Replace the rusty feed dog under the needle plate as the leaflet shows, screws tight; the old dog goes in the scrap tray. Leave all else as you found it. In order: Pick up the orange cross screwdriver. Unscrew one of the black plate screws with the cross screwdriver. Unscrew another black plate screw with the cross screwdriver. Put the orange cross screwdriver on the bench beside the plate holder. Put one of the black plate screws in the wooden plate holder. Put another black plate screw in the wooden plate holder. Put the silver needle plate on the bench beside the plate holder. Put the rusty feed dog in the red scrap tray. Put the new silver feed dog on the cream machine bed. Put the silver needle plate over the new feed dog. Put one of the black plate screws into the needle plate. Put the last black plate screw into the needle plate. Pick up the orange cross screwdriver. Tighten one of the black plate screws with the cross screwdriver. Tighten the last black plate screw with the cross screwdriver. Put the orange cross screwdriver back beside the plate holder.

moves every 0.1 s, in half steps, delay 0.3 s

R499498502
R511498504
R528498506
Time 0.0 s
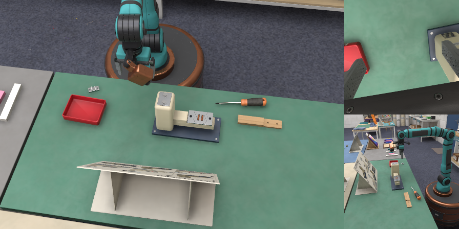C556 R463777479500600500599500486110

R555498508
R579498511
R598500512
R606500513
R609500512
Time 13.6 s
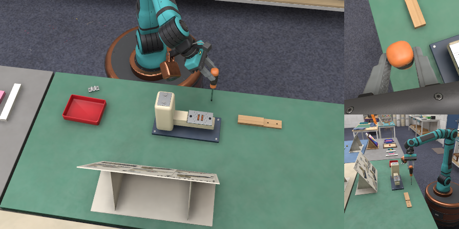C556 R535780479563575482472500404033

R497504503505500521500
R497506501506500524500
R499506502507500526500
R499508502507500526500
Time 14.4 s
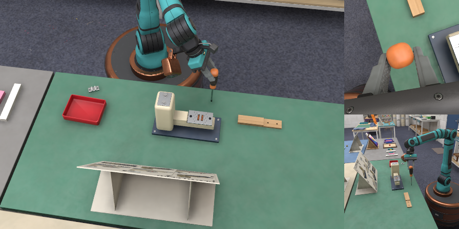C556 R534781479550585485472500404033

R499508502504500519500
hold
R499508502502500505500
hold
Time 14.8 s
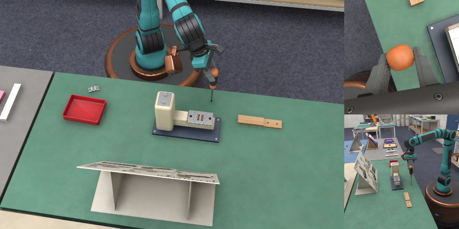C556 R534781479537592489472500404033

hold
hold
R501506503503500510500
R501506503504500517500
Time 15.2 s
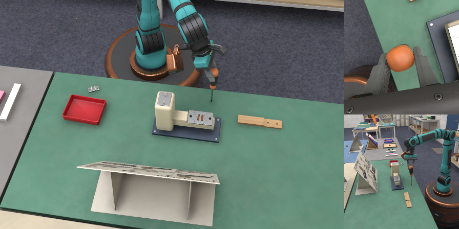C556 R534781479535593490472500404033

R502506505506500524500
R502506505507500526509
R502506507507500526500
R502506505507500526500
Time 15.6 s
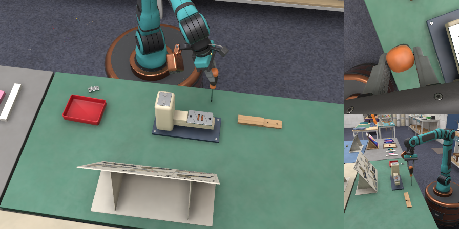C556 R534782479530595491472500404033

R502504505507500526500
R502504505507500526500
R500502504508500524500
R500502504506498524500
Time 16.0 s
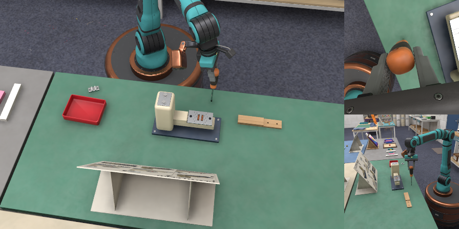C556 R534782480518598494472500404034

R500502504506498517500
hold
R499502504500500504500
hold
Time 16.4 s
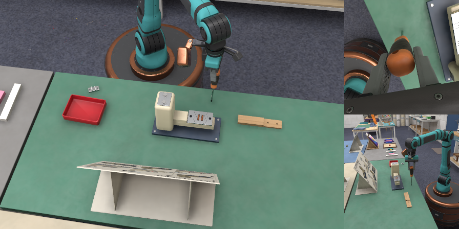C556 R535782480504600498472500404034

hold
hold
R499508502
R499512502
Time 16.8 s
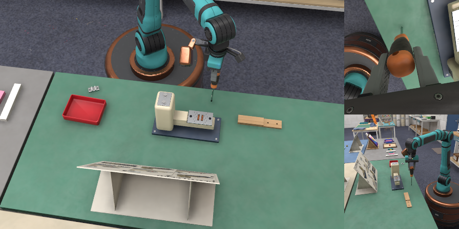C556 R535782480500600499473500404033

R499518502
R497520501
R497522501
R499520502
R499522502
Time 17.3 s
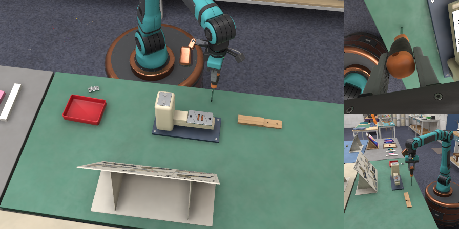C556 R535783480500600499472499404034

R499520502
R499520502
hold
hold
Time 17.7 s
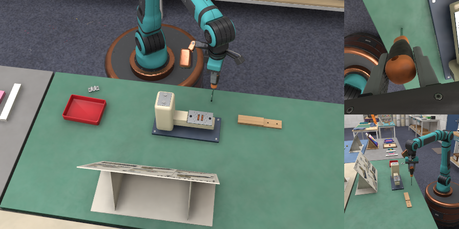C556 R535785480500600499472499404034

hold
hold
R499502502500500500490
hold
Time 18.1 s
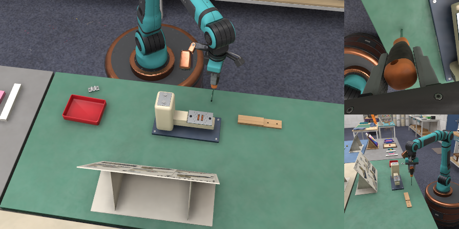C556 R535787480500600499472499404034

hold
hold
hold
R497484501
R498462499500502500500
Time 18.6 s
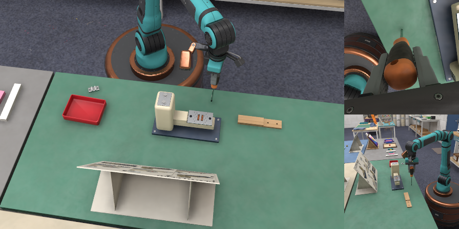C556 R535787480500600500472500404033

R496430488500512500500
R494406472500524500500
R492398459500534500500
R491402450500540500500
R489420438500542500500
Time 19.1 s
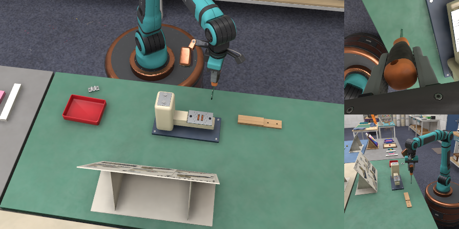C556 R535781479500600500469499405033

R487442427500542500500
R485458417500544500500
R485468415500544500500
R484482413498544499500
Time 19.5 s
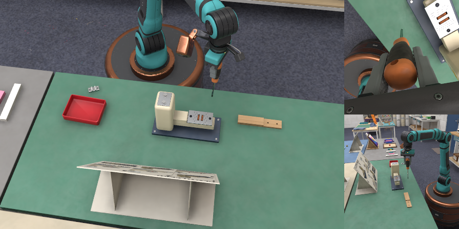C556 R534766470499600500449499414033

R484498413498542499500
R487514429500534500500
R491520450500524500500
R494514476
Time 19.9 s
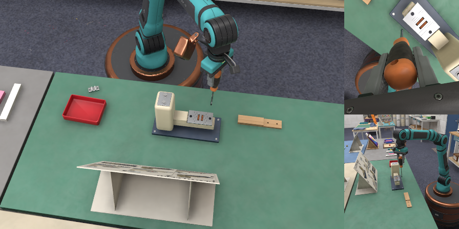C556 R532762456499600500429499429033

R497504492498506499500
hold
hold
hold
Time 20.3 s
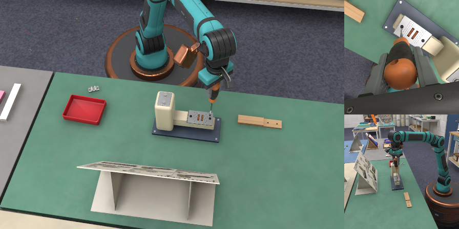C556 R530765447499600500421500439033

R500500500
R501502498
R501504498
R500504500
R499504502
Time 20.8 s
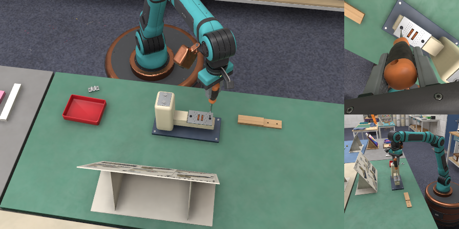C556 R530765447500600500420499440033

R499504504
R497506501
R497506503
hold
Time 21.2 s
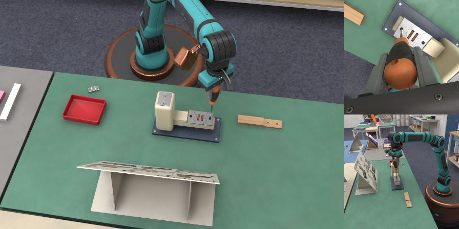C556 R531766446500600500420499440033

hold
hold
R500502500502456501500
R499502504500412500500
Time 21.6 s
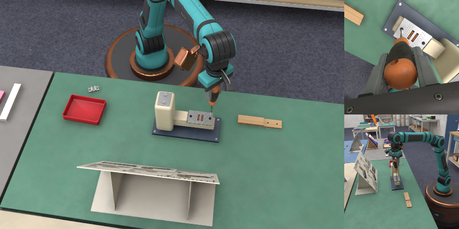C556 R530767447500600499420499440033

R499502504500376500500
R499502504500366500500
R499502504500362500500
R500500506499362502500
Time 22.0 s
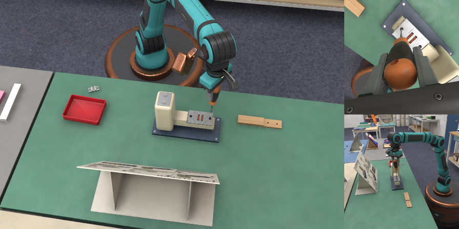C556 R531767447500600500447500415033

R499500504500362500500
R495500507498362499500
R497500503500362500500
R497500503500362500500
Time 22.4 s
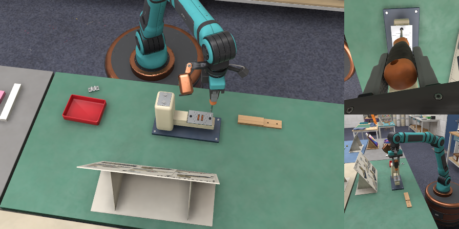C556 R531767447500600500523500403033

R499500504499362502500
R495500502500362500500
R494500504498362499500
R492500503499362497500
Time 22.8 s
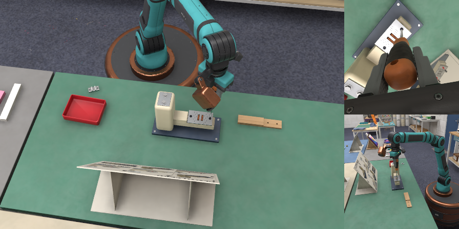C556 R531767447500600501585501447033

R496500500500362500500
R496500499500370500500
R496500499500406500500
hold
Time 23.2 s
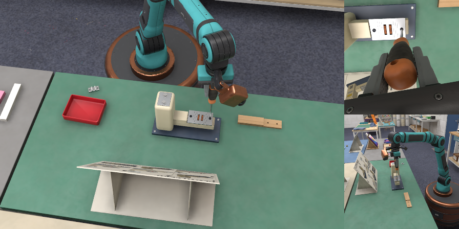C556 R530767448500600500599500513033

R497500501498482499500
hold
R499500502
hold
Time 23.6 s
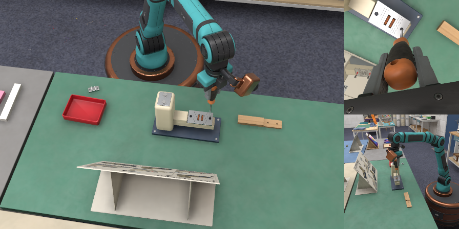C556 R530767447500600501580499559033

R497500501498478499500
R497500501498438499500
R496500500498400499500
R499500497500380500500
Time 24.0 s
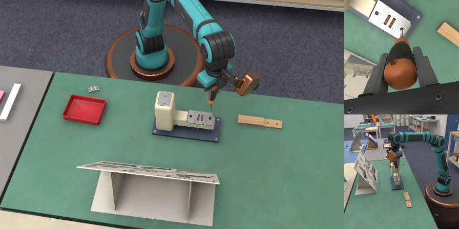C556 R530767447500600501578500562033

R499500497500372500500
R499500497500370500500
R497500501498368499500
R499500502498368499500
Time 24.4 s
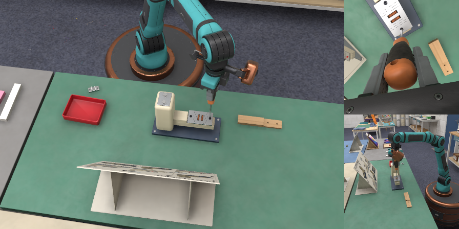C556 R530767447500600501529499596033

R499500502498368499500
R501500498500370500500
R500500500500370500500
R500500500500370500500
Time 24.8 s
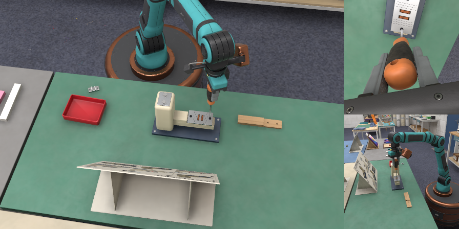C556 R530767447500600500465500593033

R502500501500368500500
R502500501500368500500
R502500501500390500500
R501500503500432500500
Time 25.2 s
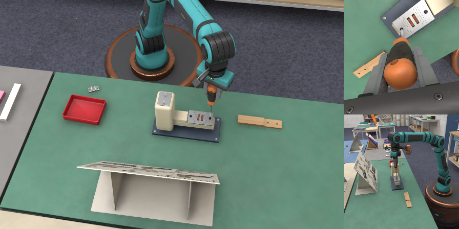C556 R530767447500600500411500545033

R499500502
hold
hold
hold
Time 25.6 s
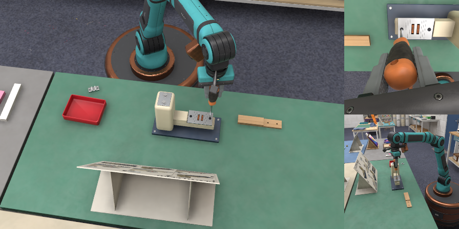C556 R530767446499600500401499490033

R499494502
R499490504
R499484504
R499478504
hold
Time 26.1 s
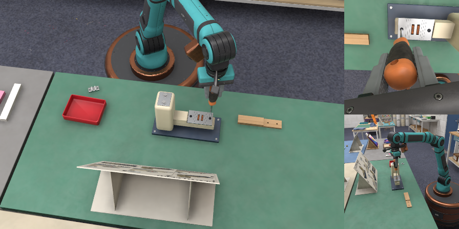C556 R530767446499600500401499488033

hold
R499494502500498500500
hold
hold
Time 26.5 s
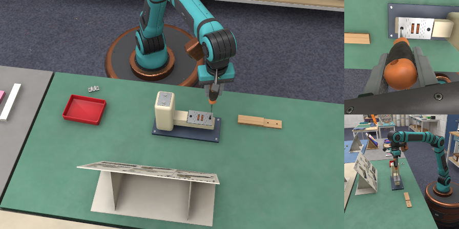C556 R530765446499600500401499488033

R497496503
R497496503500524500500
R497496503500566500500
R497496501500606500500
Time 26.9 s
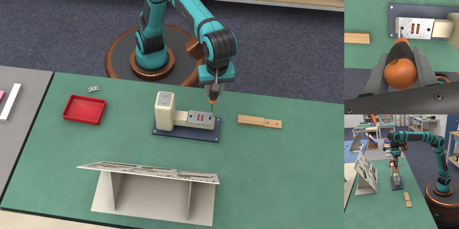C556 R531765446499600500401499487033

R496498505498628499500
R494498504499634497500
R493496506499636497500
R494496504499636497500
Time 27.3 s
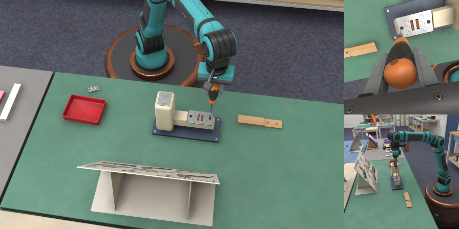C556 R530765446499600500403499525033

R497496501501636498500
R499496502500636500500
R499496502500638500500
R498496506498638499500
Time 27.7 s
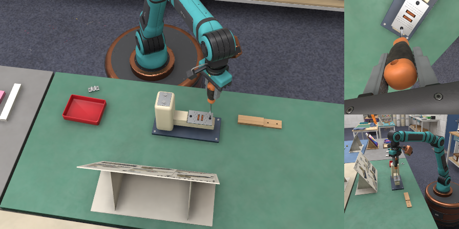C556 R530765447500600500457500590033

R498496506498638499500
R498496506498636499500
R500496506498636499500
R501498503500638500500
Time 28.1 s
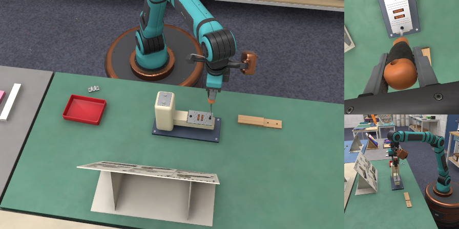C556 R530765447500600501524500597033

R501496503500638500500
R499496502500638500500
R500496504497636501500
R500496506497636501500
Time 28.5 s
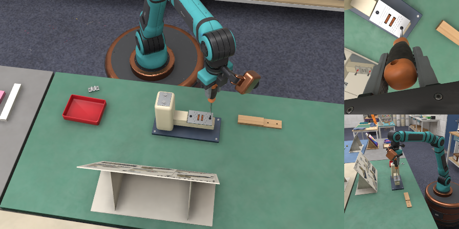C556 R530765447500600501590499543033

R501496503499636502500
R500496500500638500500
R501498498500638500500
R498498499500638500500
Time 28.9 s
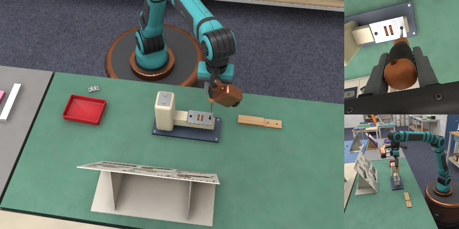C556 R530765448500600500597500476033

R497496501500636500500
R497500501500614500500
R499506504500572500500
R499510504
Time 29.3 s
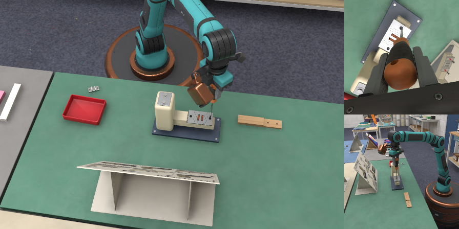C556 R531765447500600500543500410033

R499512504
R499510502500478500500
R499506504500436500500
R499502504499396502500
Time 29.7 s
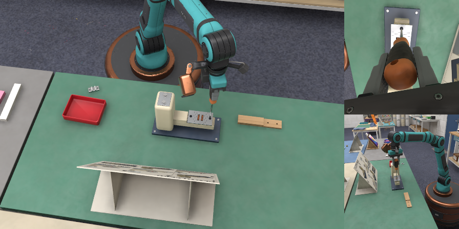C556 R531766447500600500513500401033

R497500503500372500500
R495500502500364500500
R495500502500362500500
R496500500500362500500
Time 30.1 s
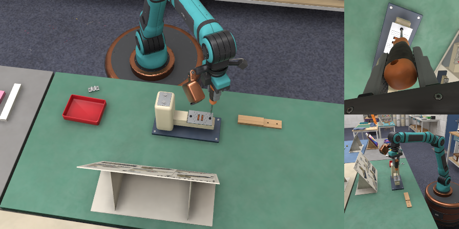C556 R531767447500600500556500417033

R495500502498362499500
R495500502498362499500
R495500502498362499500
R495500502498362499500
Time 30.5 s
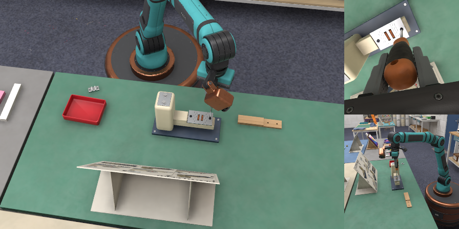C556 R531767447500600501596500471033

R496500499500362500500
R496500499500362500500
R497500497500362500500
R496500499498360499500
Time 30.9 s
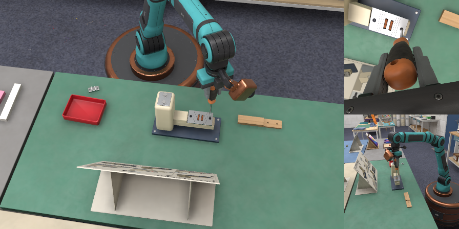C556 R530767447500600501583500555033

R498500499498360499500
R498500499498362499500
R498500499498362499500
R501500498500362500500
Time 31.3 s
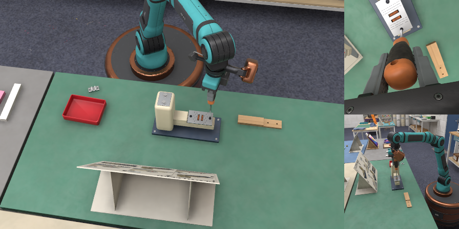C556 R530767447500600501529499596033

R501500498500362500500
R501500498500362500500
R499500502498362499500
R497500501499362497500
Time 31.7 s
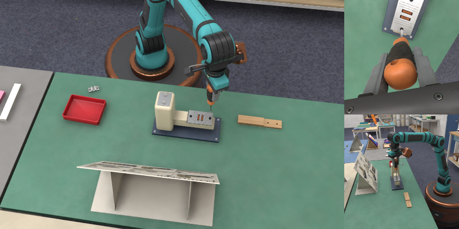C556 R530767447500600501453499588033

R501500503498362499500
R502496501500384500500
R503492503499426502500
R501486503
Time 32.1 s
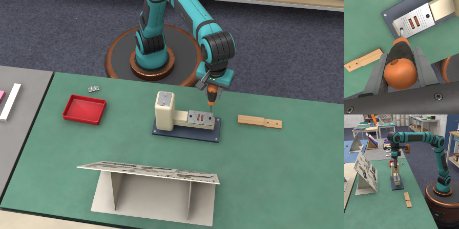C556 R530767446500600500402500520033

R499480504
R499478504
hold
hold
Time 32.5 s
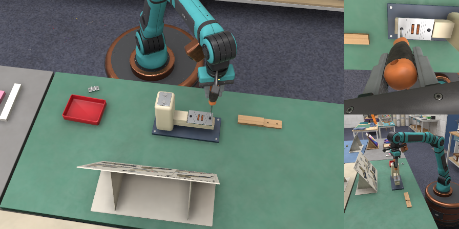C556 R531766446499600500401499488033

hold
hold
R495496502501544498500
R493496502501588498500
R496498500500624500500
